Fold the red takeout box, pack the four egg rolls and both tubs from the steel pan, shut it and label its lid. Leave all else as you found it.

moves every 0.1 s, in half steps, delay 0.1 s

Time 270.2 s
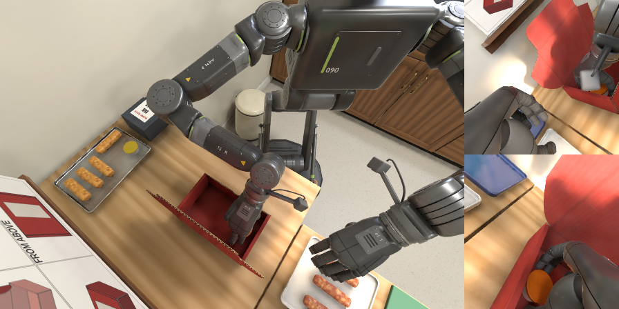C560 R510662277500600500442500419057t515510625i524582626m506582626r490540560l478541554e462606347 L551627261486599494590516540032t515477624i521430625m504429625r488429622l472427610e650596307

Rr500500502l500500503
Rr500500502l500500502
Rr500500502
Rm500499500r500500502
R502494502r500500502l501500501
R502472502r500500502
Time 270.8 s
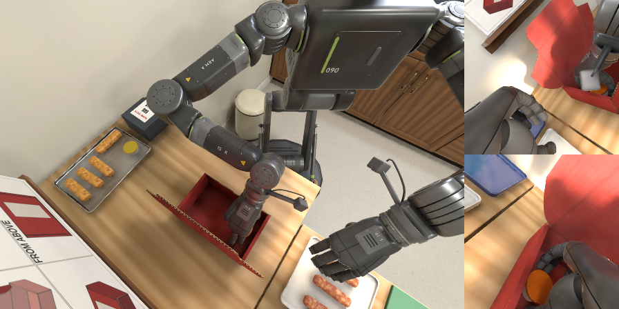C560 R510662277500600500442500419056t515511625i524582626m506583626r490540564l478539559e462606347 L551627261486599494590516540032t515477624i521430625m504429625r488429622l472427610e650596307

R503446504e495474497
R503420504
R497408509500502500500
R472414525500508500500
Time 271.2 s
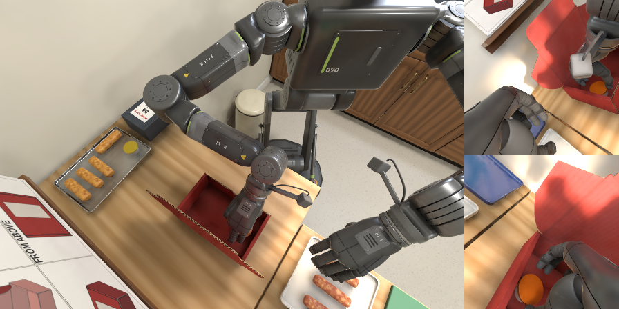C560 R510652278500600500442500419056t515511625i524582626m506582626r490540566l479539560e461602346 L551627261486599494590516540032t515477624i521430625m504429625r488429622l472427610e650596307

R441434545500516502500
R413462560498522502500
R400484568498526502500
R396494569498528502500
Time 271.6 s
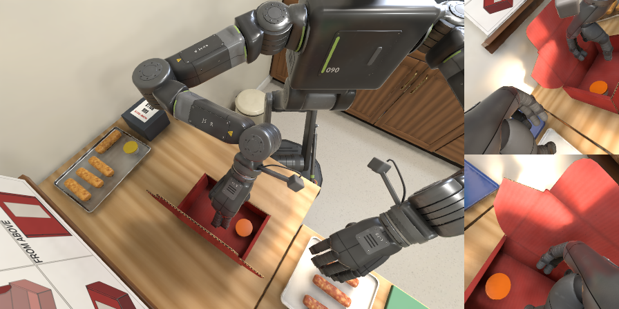C560 R498638285499600499434499425056t515511625i524582626m506582626r490540566l479539560e455596356 L551627261486599494590516540032t515477624i521430625m504429625r488429622l472427610e649596307

R398492568499528504500
R400490570499528504500
R402488570498528502500
R400490570498528502500
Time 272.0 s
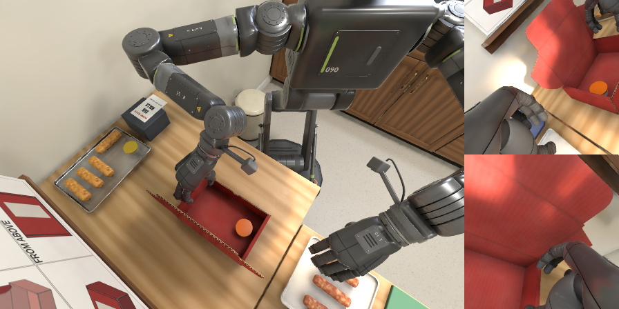C560 R476637300497600498420497440056t515511625i524582626m506582626r490540566l479539560e447589377 L551627261486599494590516540032t515477624i521430625m504429625r488429622l472427610e650596307

R399490570499530504500
R399492572501528504500e504466593
R401492574501528504500e509470590
R402494576499528504500e515470587
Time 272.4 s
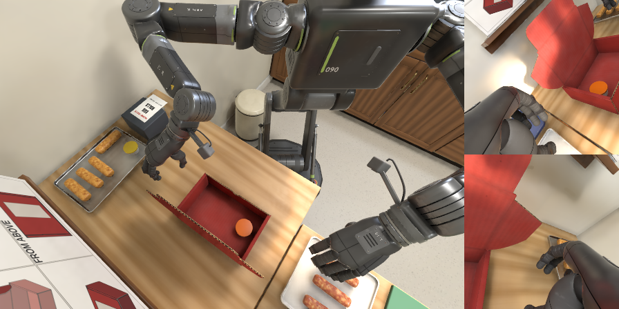C560 R454636315495600498409495458056t515511625i524582626m506582626r490540566l479539560e447581398 L551627261486599494590516540032t515477624i521430625m504429625r488429622l472427610e650596307

R400494578501528504500e519468576
R400496578503528504500e520474568
R400496576503528504500
R401498574501528504500
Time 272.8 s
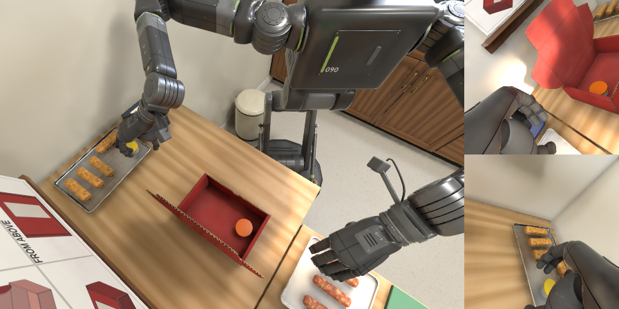C560 R433635331493600500403493477056t515511625i524582626m506582626r490540566l479539560e450575414 L551627261486599494590516540032t515477624i521430625m504429625r488429622l472427610e650596307

R409504571503526506500
R434532552503518504500
R462556529500510502500
R486542511500506502500
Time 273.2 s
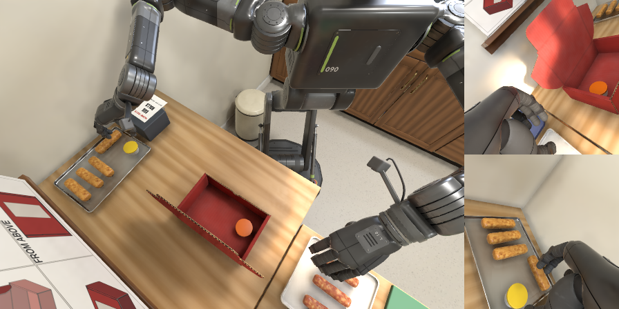C560 R414638345491600503401491495056t515511625i524582626m506582626r490540566l479539560e453571421 L551627261486599493590516540032t515477624i521430625m504429625r488429622l472427610e650596307

R496514503500502502500
hold
hold
hold
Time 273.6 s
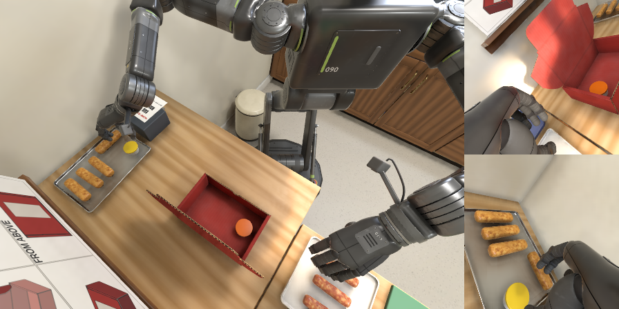C560 R411644347490599503401490497056t515511625i524582626m506582626r490540566l479539560e453572420 L551627261486599493590516540032t515477624i521430625m504429625r488429622l472427610e650596307

hold
R504498497
hold
hold
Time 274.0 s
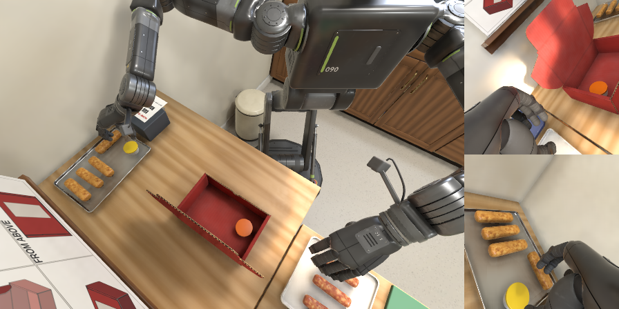C560 R412644346490599503401490497056t515511625i524582626m506582626r490540566l479539560e453572420 L551627261486599493590516540032t515477624i521430625m504429625r488429622l472427610e650596307

R502498500
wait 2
R504516499500514500500t500497500i500503500m500503500
R504534497500528500500
R503542495500534500500
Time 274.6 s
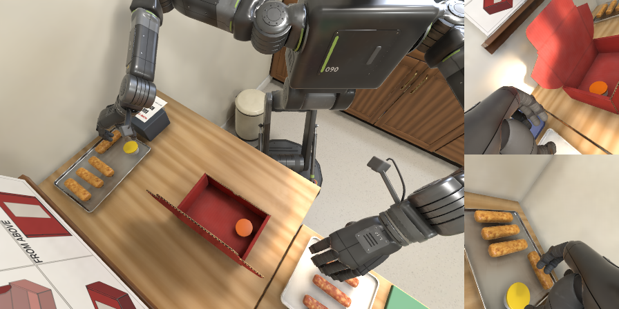C560 R412645346490599503400490500057t515511625i524583626m506582626r490540566l479539560e452572419 L551627261486599493590516540032t515477624i521430625m504429625r488429622l472427610e650596307

R504542497500532500500
R502540502500522502500
R503534504500510502500
R502520502
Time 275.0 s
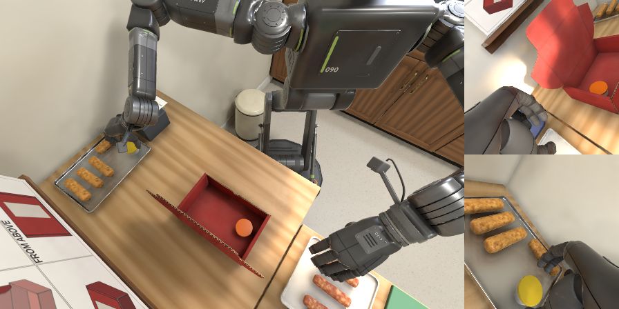C560 R412655346491599505403490521061t515509625i524585626m506585626r490540566l479539560e449576410 L551627261486599493590516540032t515477624i521430625m504429625r488429622l472427610e650596307

R502506502
hold
hold
R502508500
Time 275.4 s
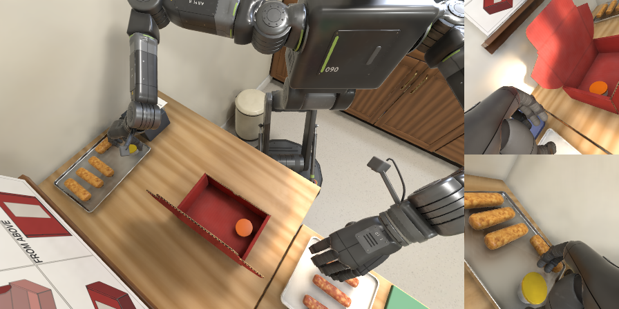C560 R412658346491599506403490523061t515509625i524585626m506585626r490540566l479539560e448577408 L551627261486599493590516540032t515477624i521430625m504429625r488429622l472427610e650596307

R500518500
R502524500
R502522500
R504512499
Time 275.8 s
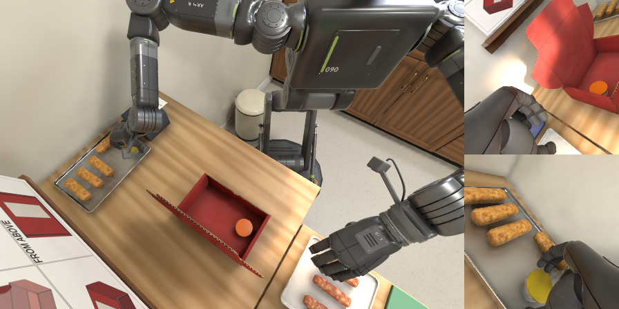C560 R412662346491599506403490523061t515509625i524585626m506585626r490540566l479539560e448578407 L551627261486599493590516540032t515477624i521430625m504429625r488429622l472427610e650596307

hold
hold
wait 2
R500498502t500502500i500498500m500497500
Rt500505500i500496500m500495500
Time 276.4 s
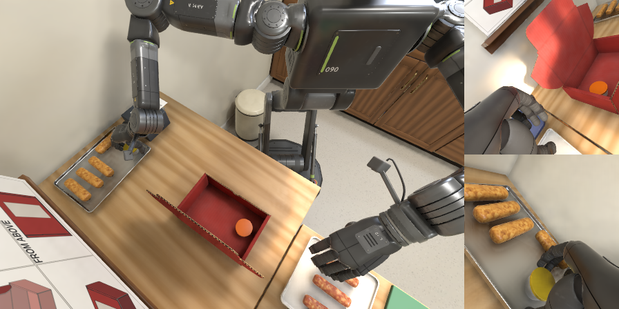C560 R412663346491599505403490523061t515509625i524585626m506584626r490540566l479539560e448578406 L551627261486599493590516540032t515477624i521430625m504429625r488429622l472427610e650596307

Rm500494500
Rt500504500i500496500m500494500
Rt500504500i500495500m500494500
Rt500504500i500495500m500494500
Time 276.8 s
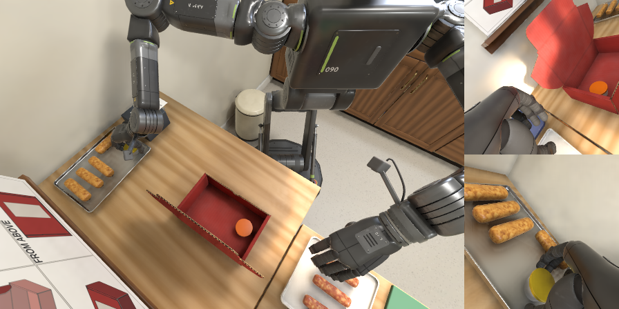C560 R412663346491599505403490523051t515513625i524580626m506578626r490540566l479539560e448578406 L551627261486599493590516540032t515477624i521430625m504429625r488429622l472427610e650596307

Rt500504500i500495500m500494500
Rt499504500i500494500m500494500
Rt499500500i500494500m500499500
Ri500494499
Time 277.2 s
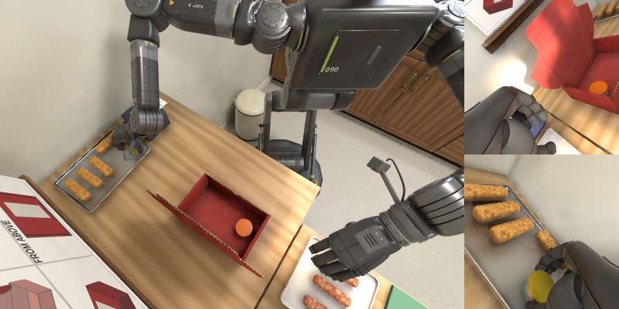C560 R412663346491599506403490523041t515516625i524572626m506572626r490540566l479539560e448578406 L551627261486599493590516540032t515477624i521430625m504429625r488429622l472427610e650596307

Ri500494500m500500499
Rt500503500i500498500m500497499
Rt501508499i500498500m500495499r500500499l500500499
Rt501513498i499496499m500494499r500500497l500500497
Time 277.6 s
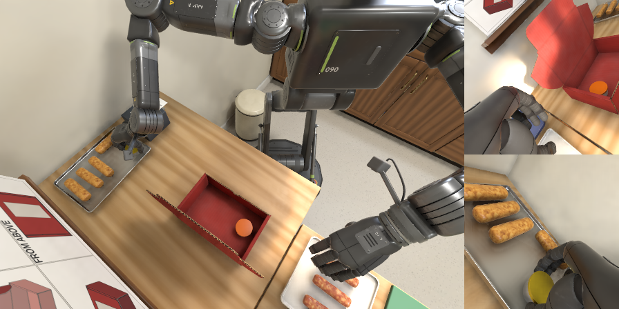C560 R412663346491599505403490523040t515516625i524570626m506571625r490540566l479539559e448578406 L551627261486599493590516540032t515477624i521430625m504429625r488429622l472427610e650596307

Rl501500497
Rt501513498i499494498m500493498r500500497
Rt501512498r500500497l501501498
R502492500l500500498
